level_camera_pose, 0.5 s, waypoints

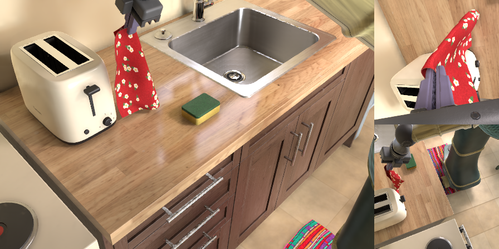R -127 407 798, -29 89 37, 56 47 -69, 2. Camera 1585, 0 66 75, 100 -1 0
R468602449471589537556547431002

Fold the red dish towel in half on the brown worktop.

R471608446473588539552547429000
